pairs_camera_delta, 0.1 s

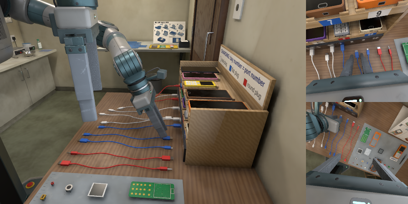R -123 -10 382, 0 89 45, 18 44 -88, 128. L 35 101 647, 42 82 38, -8 45 -89, 27. Camera 416, 0 -89 -45

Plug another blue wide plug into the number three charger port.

R: position x=+0 y=+0 z=+0 rotation rx=+0.0 ry=+0.0 rz=-0.1 | L: position x=+1 y=+2 z=+0
